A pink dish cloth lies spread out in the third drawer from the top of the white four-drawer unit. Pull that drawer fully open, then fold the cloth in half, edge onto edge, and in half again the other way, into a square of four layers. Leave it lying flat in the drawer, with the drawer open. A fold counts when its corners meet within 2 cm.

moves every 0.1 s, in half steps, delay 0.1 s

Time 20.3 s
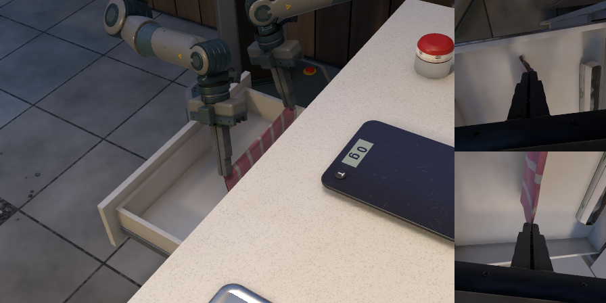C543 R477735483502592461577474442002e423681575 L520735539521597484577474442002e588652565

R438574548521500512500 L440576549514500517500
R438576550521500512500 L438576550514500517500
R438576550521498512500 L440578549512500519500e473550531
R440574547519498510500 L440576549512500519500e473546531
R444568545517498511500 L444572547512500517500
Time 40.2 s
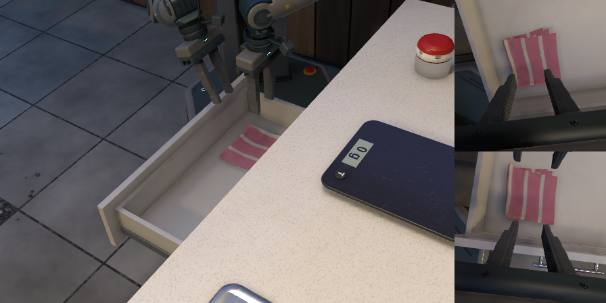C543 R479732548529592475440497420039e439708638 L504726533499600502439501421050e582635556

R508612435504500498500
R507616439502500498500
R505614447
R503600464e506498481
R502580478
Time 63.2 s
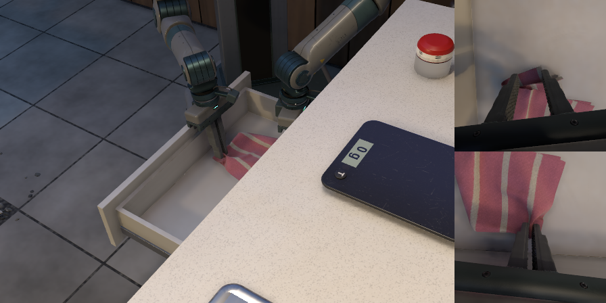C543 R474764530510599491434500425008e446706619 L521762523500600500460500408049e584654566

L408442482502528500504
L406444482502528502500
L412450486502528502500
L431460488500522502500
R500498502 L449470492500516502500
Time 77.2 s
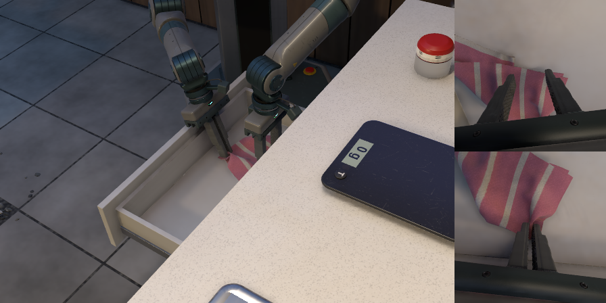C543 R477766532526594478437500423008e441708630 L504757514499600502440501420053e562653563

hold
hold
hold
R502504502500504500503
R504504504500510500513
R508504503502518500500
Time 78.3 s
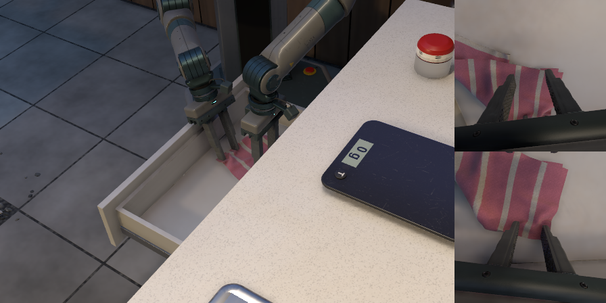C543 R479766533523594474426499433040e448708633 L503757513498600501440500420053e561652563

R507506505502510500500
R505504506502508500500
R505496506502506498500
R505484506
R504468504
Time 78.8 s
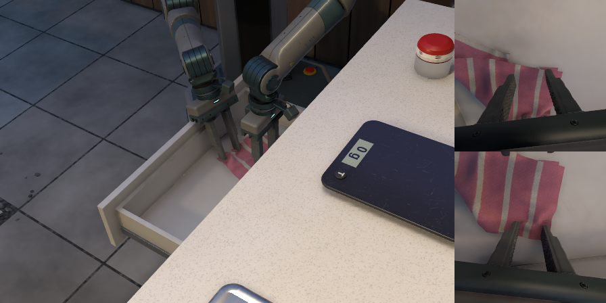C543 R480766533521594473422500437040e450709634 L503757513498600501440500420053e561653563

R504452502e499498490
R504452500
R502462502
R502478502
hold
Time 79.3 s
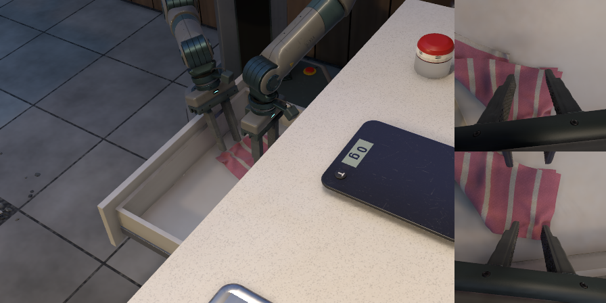C543 R481758533522594473422500438040e451708634 L503757513499600501440500420053e561652563

hold
hold
R500502502 L498502500498506500500
R502504502 L494506501498512500500
R502510502498502500500 L486512499500522500500
R504514502 L480518498500530500500
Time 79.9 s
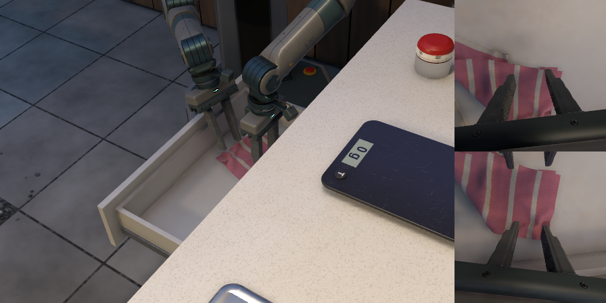C543 R481758533522594474422501438040e451708634 L503757513499600501438500422053e561653564

R504520502 L476524498500534500500
R504522500498502500500 L480530498498532500500
R504526500 L484532497498524500500
R502528500 L492534499498514500500
R502524502 L496528500
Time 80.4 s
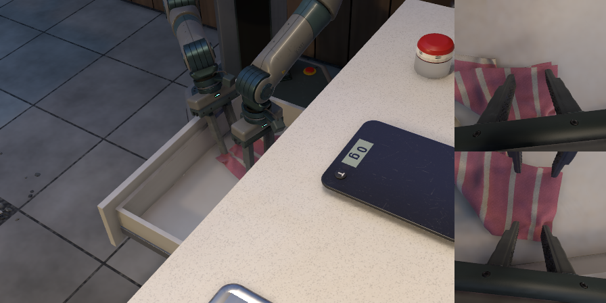C543 R481762533521594472421500439040e452708635 L498763512499600501423500437053e551656567

R500518502 L500520500
R500510502 L502510502
R500504500500500500497
R502500500500500500496 L502500502500500500497
L502500502500500500490
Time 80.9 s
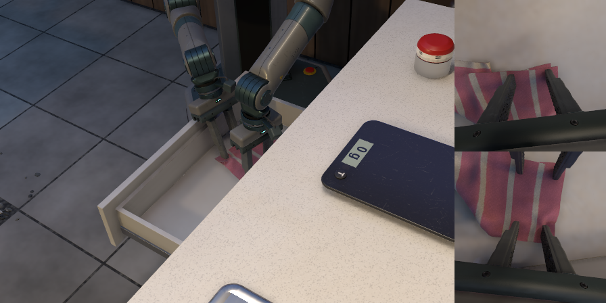C543 R481766533521594472421500439036e452708635 L498767512499600501421500439053e545658569

R500500502500500500503 L500500502500500500505
L500500504500500500509
hold
L502500504
hold
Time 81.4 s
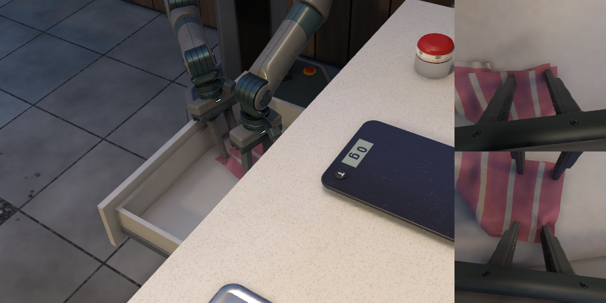C543 R481766533521594472421500439039e452708636 L498767512499600501421500439052e545658569

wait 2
R500502500 L502502502
R500504500
hold
R500504502 L502504504
hold
R500506502 L502504504500500500490
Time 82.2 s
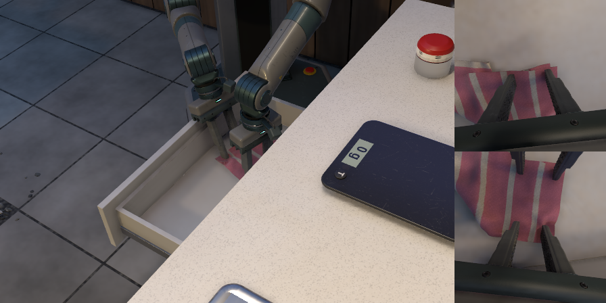C543 R481766533522594472421500439039e452708635 L498767512499600501421500439052e544658570

hold
hold
R500506502500500500500
L502502504500500500490
L502504504500500500490
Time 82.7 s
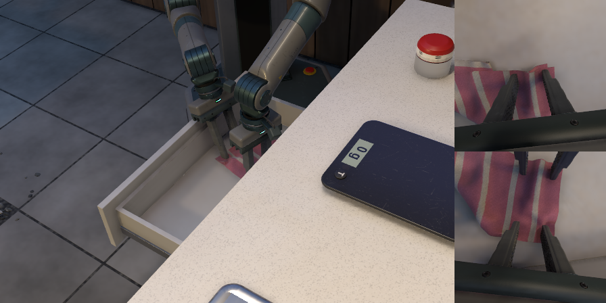C543 R481766533522593472421500439039e452708636 L498767512499600501421500439032e544658570

R500504502 L502504502500500500497
hold
hold
R500506502 L504502504
R500506502500500500490 L504502504500500502490
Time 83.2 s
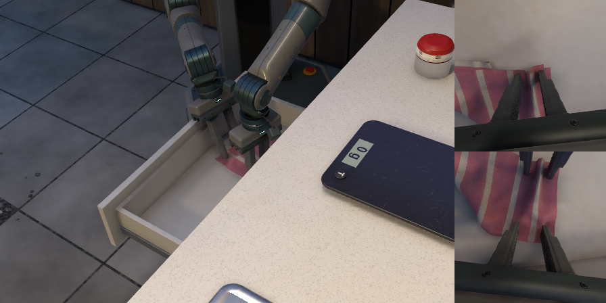C543 R481766533522593472421500439039e452709636 L498767512499600501421500439029e544658570

hold
L502504504
L502504504500500500500
hold
hold
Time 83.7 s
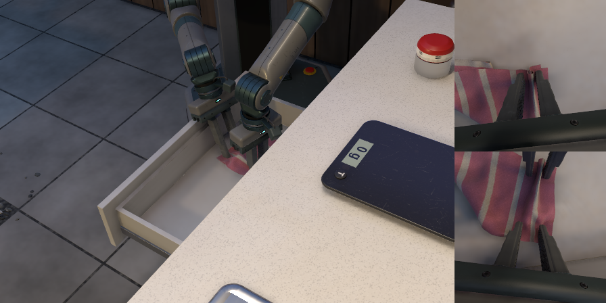C543 R481766533522593471421500439029e452709636 L498767512499600501421499439020e545658569

hold
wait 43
R500506502502500500490 L502504504500500500490
R500506502502500500490 L502504504500500500490
R500506502500500500490 L504504502500500500503
hold
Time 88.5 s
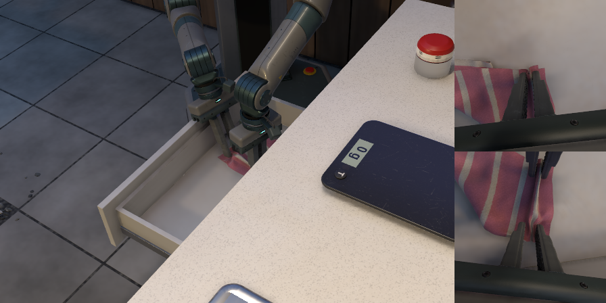C543 R481766533522593472421500439014e452708636 L498767512499600501421500439013e545658569

hold
L504504504
hold
hold
R502506504502500502503
hold
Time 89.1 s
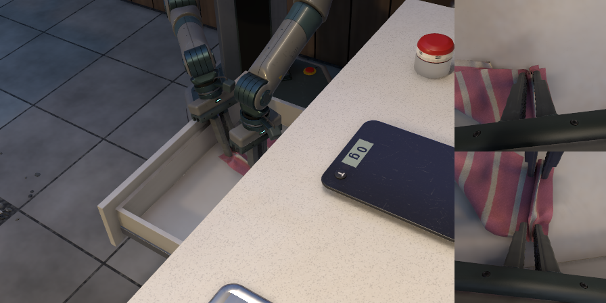C543 R481766533522593471421500439014e452709636 L498767512499600501421500439013e545658569

hold
R500506502502500500497
hold
hold
R500506502500500500500
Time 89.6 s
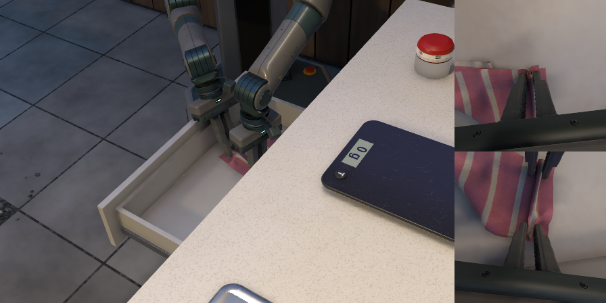C543 R481766533521593472421500439014e452708636 L498767512499600501421499439013e545658569

hold
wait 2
R500506502500500500503
hold
R500506504500500500497
hold
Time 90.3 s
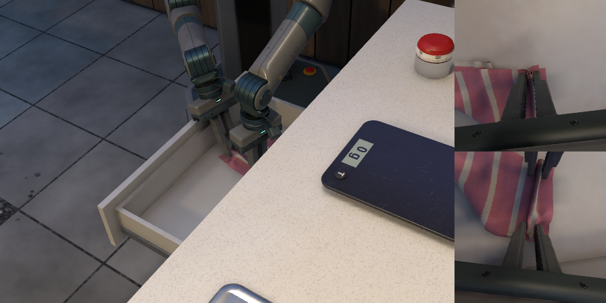C543 R481766533522593471421500439014e452709636 L498767512499600501421499439013e545658569

hold
hold
hold
hold
R500508504
hold
hold
R500506504
hold
hold
hold
hold
R500508504
hold
hold
R500506504
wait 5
R500508504
hold
hold
R500506504
hold
hold
hold
R500508504502502500493 L504506504500500500494
R500508504504504500493 L504504504500504500500
R500506504
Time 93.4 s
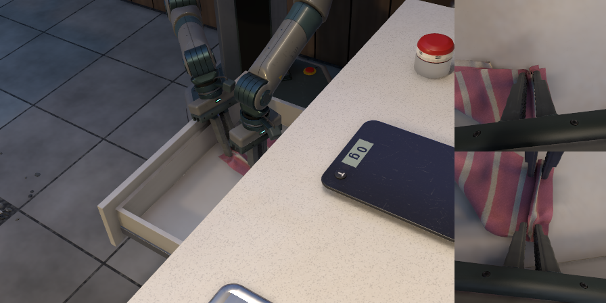C543 R481766533522593471420500439006e453708636 L498767512499600501420499439006e545658569

R500506504502500502500 L504504502502500500500
R500508504500496502500 L504504502502496500500
hold
hold
hold
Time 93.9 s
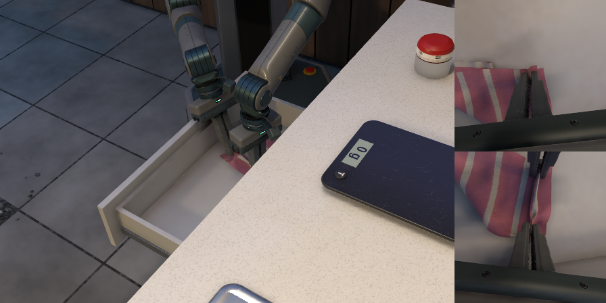C543 R481766533521593471421499439006e453708636 L498767512499600501420500439005e544658570

R500504504 L504502504
L504500504
R500502504 L504498504
R500500504
hold
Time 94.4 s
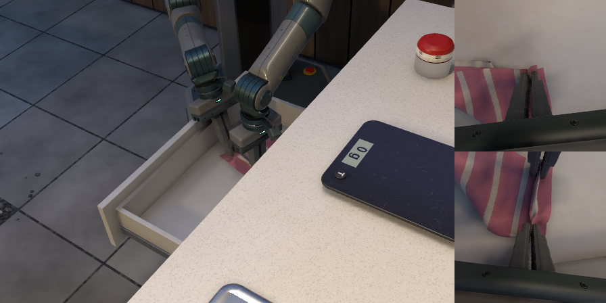C543 R481766533521593471421499439005e453709636 L498767512499600501421500439005e545658569

L504498502
R500500502
hold
L502498502
hold
R500498502 L502496502
R500496502 L502494502
R500492502 L502490502
R500486502 L502486502
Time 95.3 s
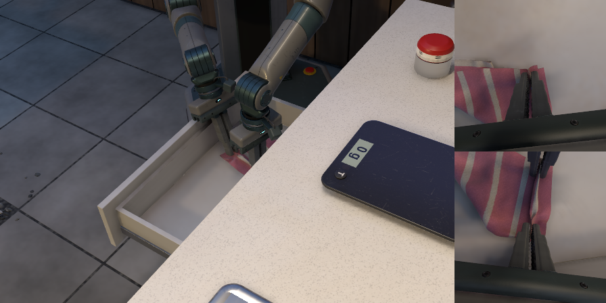C543 R481766533521593472421500439005e453709636 L498767512499600502421500439005e545658569

R502484502 L502484502
R502486502 L500484502
R500490502
R500494500
R500496500
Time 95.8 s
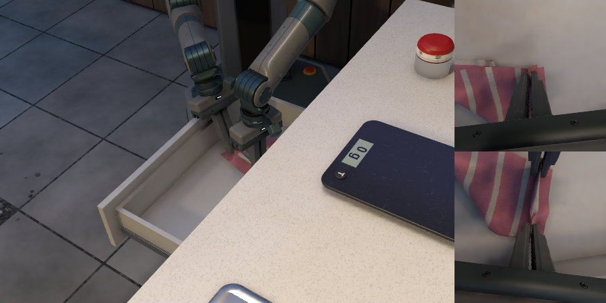C543 R481764533521594472421500439005e453709636 L498764512499600501421500439005e548657568

hold
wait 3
L502496504
hold
hold
L502498502
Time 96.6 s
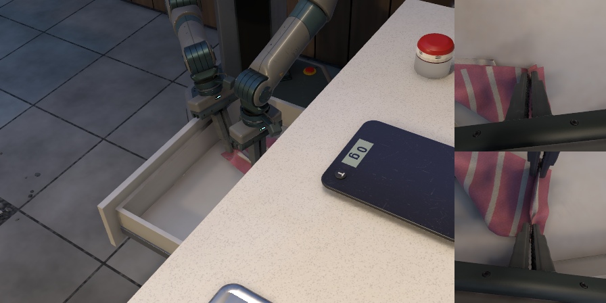C543 R481763533521594472421500439005e453708636 L498764512499600502421500439005e549656568

L502498502
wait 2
R500490500 L502490502498498500500
R500482498500498500500 L502482500
R497464494500494500500 L502466498498494500500
R495450492500492500500 L500452496500492500500
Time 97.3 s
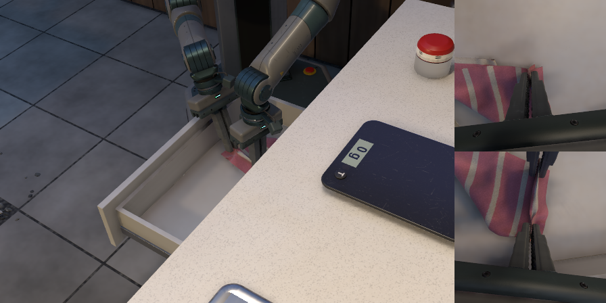C543 R481761533522594472422500438005e453708635 L498762512499600501421500438005e551656567

R493436489500490498500e479496468 L499436494500490500500
R493428487500488498500 L499428492500488500500
R490422483500488500500 L497422490500488500500
R490418481500486500500 L497420488500488500500
R488418479500488500500 L497420488502488500500e516456479
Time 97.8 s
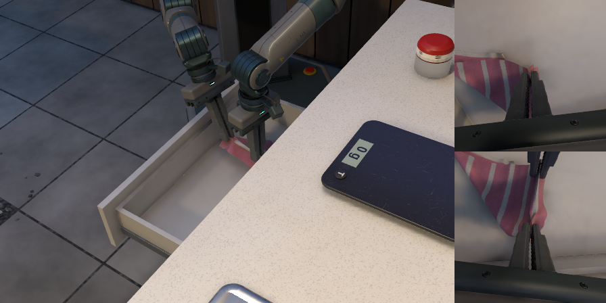C543 R480748530524593473426500433005e450708630 L498750510499600500426500433005e557650563

R488424481500488500500 L499426490502488500500e512458479
R491438485500490500500 L499440492500490500500
R493456491 L500456496
R498474496 L500474498
hold
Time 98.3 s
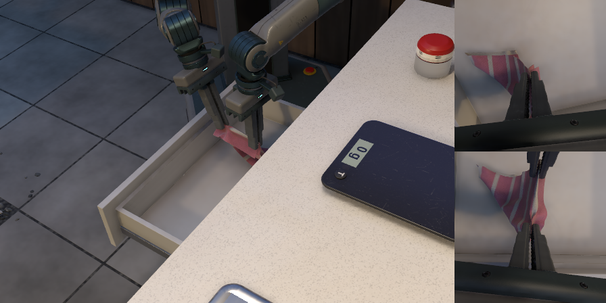C543 R478736526526593475431500428005e447707621 L497737508499600500431500428005e560642559

hold
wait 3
R500490500500498500500 L500490502500498500500
R498480498 L500480500500496502500
R495460494500496500500e489492471 L500460498500494502500
R495444492500494500500e488490459 L500444496502494500500
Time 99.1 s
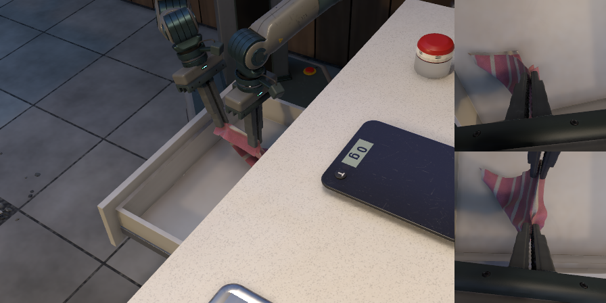C543 R477733526526593475432500427005e447706618 L497735508499600501432499427005e562640558

R493428491500492500500e487486449 L498430496502492500500
R493420489500490500500 L497422494502492500500
R493418489 L499418494500492500500
R495420490500492502500e474476436 L500420496500492500500
R495422492500492500500e434470432 L500422498500492500500
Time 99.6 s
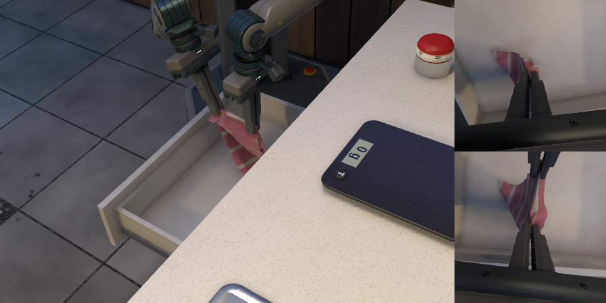C543 R476720524528593477435500424005e445704610 L496722506498600501436500424005e564634556

R495426494e402462430 L498426498
R493432495502494500500e398456433 L498430498500494500500
R496438496e410454440 L500438498
R498450498502496500500e436462451 L502452500
R500464500e457472468 L502466502502498500500
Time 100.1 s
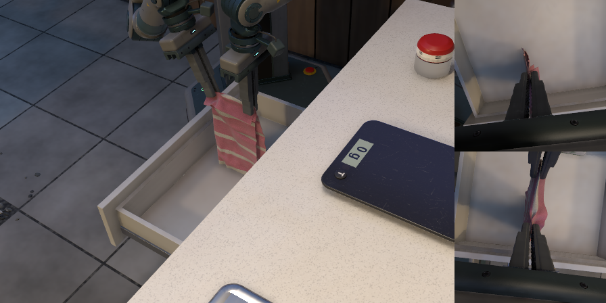C543 R475706522528593478438500421005e429696597 L496707506499600501439500421005e566626553

R500480502e476484482 L502478502
hold
hold
hold
hold
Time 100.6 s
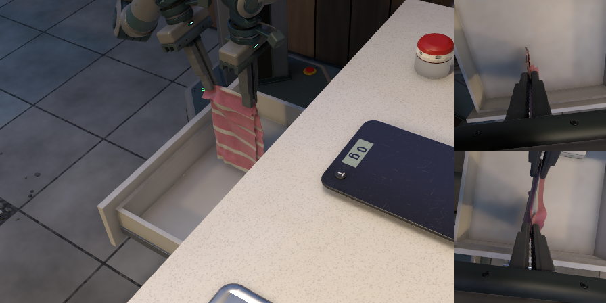C543 R475701522528594479439500420005e423693593 L496703505499600502440501420005e566624553

hold
R500496502
hold
hold
R502496502
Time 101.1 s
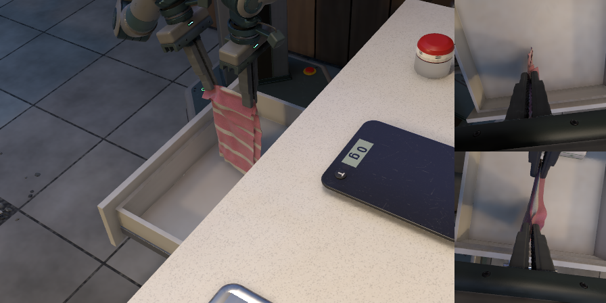C543 R474701522528593479439500420005e423693593 L496703505499600502440501420005e566624553

hold
hold
hold
hold
hold
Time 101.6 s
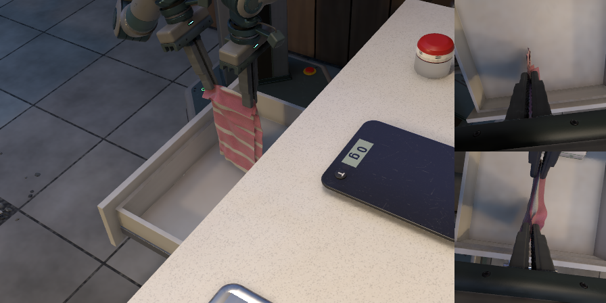C543 R475701522528593479439500420005e423693592 L496703505499600502440501420005e566624553

hold
hold
hold
hold
R507498509498500500500 L509496509
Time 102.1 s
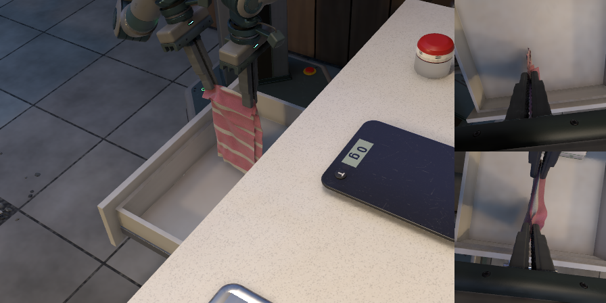C543 R475701522528593479439500420005e423693592 L496703505499600502440501420005e566624553

R516496521494500499500 L518496521
R533494537490498499500 L533492537
R547490554488498499500 L547490552498500500500e572498502
R558488565486498499500 L558488563e587494504
R562488571484500497500 L564488571e593494508
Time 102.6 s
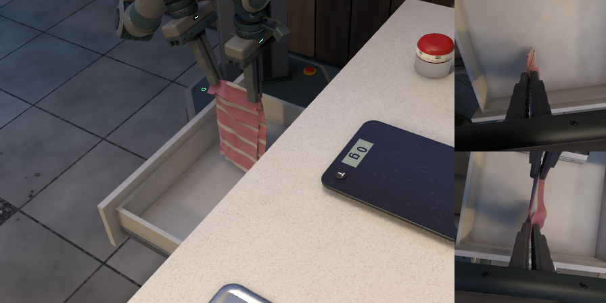C543 R479701526529592475440497420005e425695596 L500702510499600501440500420005e573624553

R562490571484500497500 L565490573
R562492569484500499500e526524546 L562492571
R558498567488498501500 L560496565
R556500563490498503500 L558500561
R553504560492500503500e548522546 L553504560
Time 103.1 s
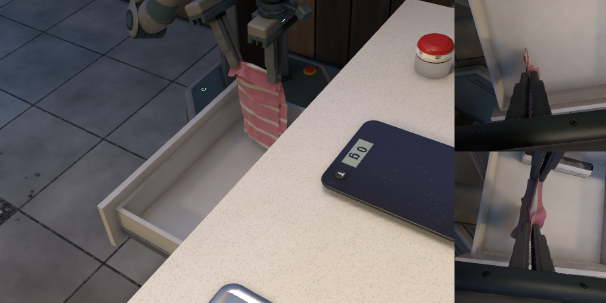C543 R492699542530588464440488421005e432701608 L514701525498600500440499420005e595623556

R551504558492500505500e550522544 L553506558
R549506558492500505500e544518542 L551506558
R549506554492500505500e538516539 L549506556
R542508548492500503500e542516546 L542506548
R533510537494500503500e547516554 L533510537
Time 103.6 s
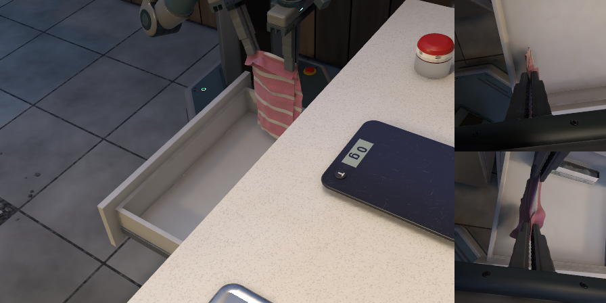C543 R502700552527587459440482422005e439705615 L523702536498600500440499420005e605624559

R518518523e543516560 L520518520
R505528506e536512563 L505528506500500500500
R491542491e530512570 L491544491
R482554477e531510574 L482556477498500502500
R473566468500500502500e532506571 L473566466496500502500
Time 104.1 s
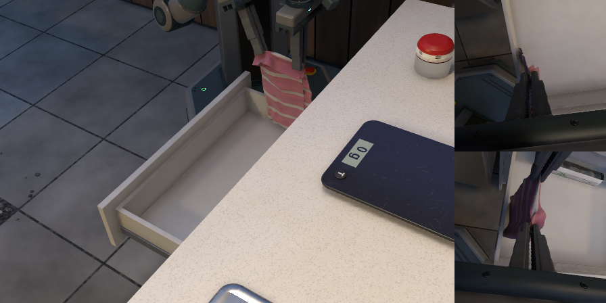C543 R506705556526586457441480422005e447708627 L527707540498600501440499420005e609627561

R466572459500500504500e538504563 L468570459492500505500
R460574451502502504500e530500544 L462572451491500507500
R455576448502502504500e510500519 L459574447491500507500
R453576444504502504500e486500497 L455574444491500507500
R453574442e472500482 L455574442491500507500
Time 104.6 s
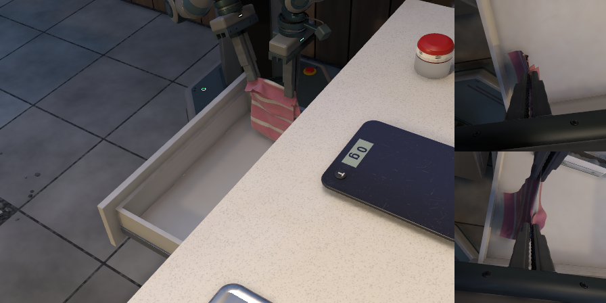C543 R499720547525588459441480422005e453708639 L520721531495600497440495420005e601635561

R453572440502502504500e467500473 L453572442489500507500
R453572440502502504500e467498469 L453572440489500507500
R453572440504502504500e469498467 L453572442489500507500
R453572440504500504500e471496464 L455572440489500507500
R451572440504500504500e473496462 L455572442489500507500
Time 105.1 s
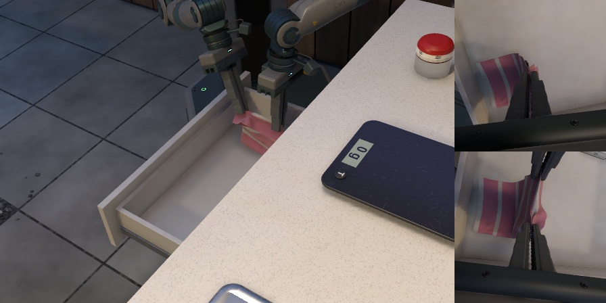C543 R490736535522590461441481422005e447708634 L511737518491599491440487421005e589645562

R453572442504500504500e474494460 L455570440489500507500
R453572442504502504500e478494458 L455570442489500507500
R455570442e480492458 L455568442489500507500
R459566447502502502500e484492459 L457564446491500507500
R464558453502502502500e487492463 L464556451491500507500
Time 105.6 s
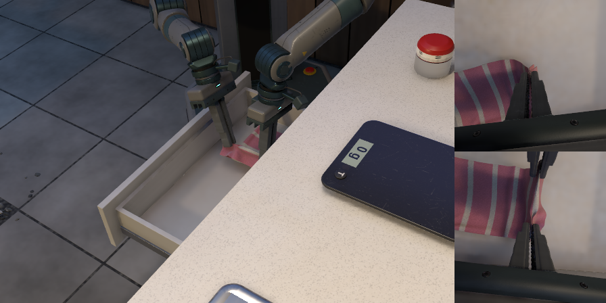C543 R479753521520591465441483421005e442707624 L500754505486598485441479422005e569655565

R469548463 L470546460
R477536470 L477536472492498503500
R484526481 L484524479
R489516489498500500509 L489516489496500502509
R493508493 L495506492
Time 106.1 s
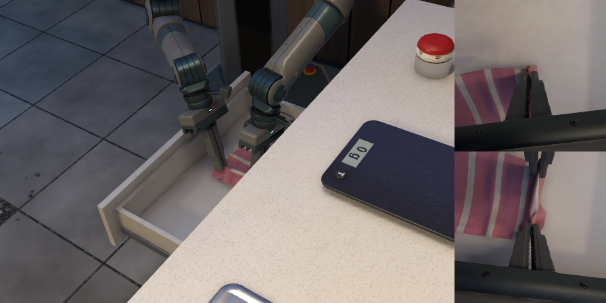C543 R474762514519592466441483421010e440706620 L495763498483597481442475423008e556659568

R498502496498500500514 L496500496498500502514
R500498498 L498498498
R498496498500500502511 L498496498498500500510
R498494496 L498494498
R498490496 L498490496
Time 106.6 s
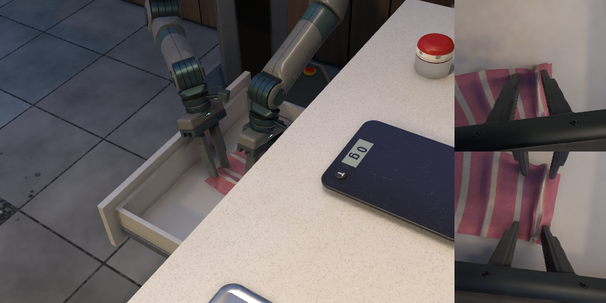C543 R473763513519592465441482422039e440706619 L494764497482596480442474423038e554659568

R498480498500500500500 L500480498
R498466498500500500496 L500466500500500500496
R500448498 L505448506502500498500
R502436496502500498493e494494478 L511438515506500495494
R501438490508500495500e493490462 L525440536511500491500
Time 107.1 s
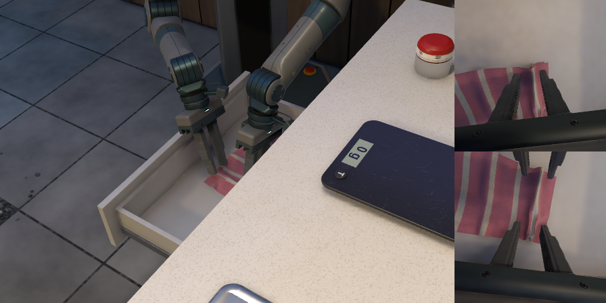C543 R472758512519592465441482421035e440705618 L494759496483596480441474423034e557657567

R498448482513500491496 L545448556517500486495
R497462470519500490500 L561462581525500482500
R501474462521500490497 L577474598528500479497e563476486
R512480451522500494500 L584482607526500482500
R523484444518500498500 L588486609521500486500
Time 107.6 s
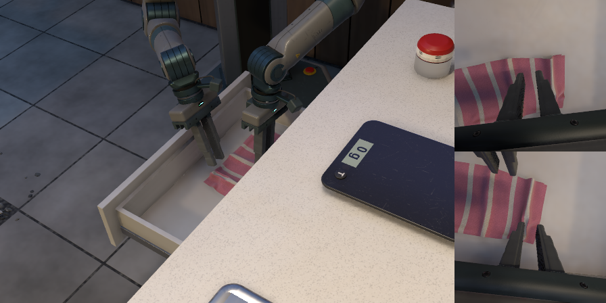C543 R472749508523594474440493421021e439702607 L502750508492599491440488421020e570651563

R537486439514500505500 L586488605
R541488438511500509500 L579492597
R536490449507500509500 L563494577
R527492464505500508500 L545496556
R512496481 L525498534
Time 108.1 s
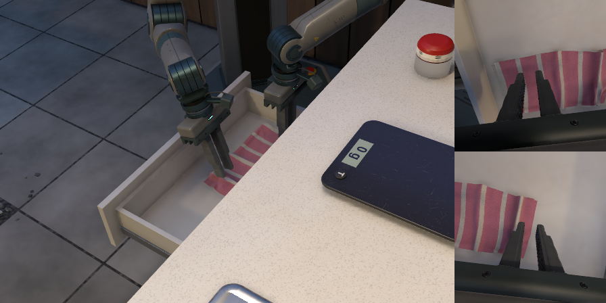C543 R478746496522596484440500420021e446695589 L519748527498600499439498420020e591650564

R505496492
hold
hold
hold
hold
hold
